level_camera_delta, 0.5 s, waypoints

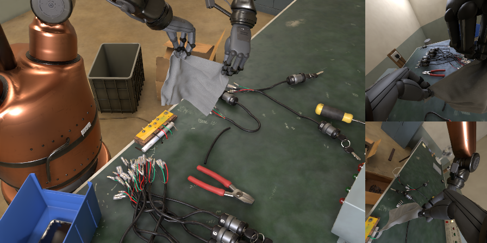R -31 505 783, 0 100 -1, 87 0 49, 0, tips 11 34 106, 15 44 106, 3 42 106, -11 38 102. L 79 554 768, -36 93 -4, -13 -1 99, 0, tips 10 -33 105, 15 -43 106, 4 -44 106, -11 -39 103. Camera 755, -3 69 72, 100 5 0

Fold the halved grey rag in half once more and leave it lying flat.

R522517524500534499501t503524491i501486494m501493496r500500500 L538478536504500466500t504479492i501512496m500506497r500500500
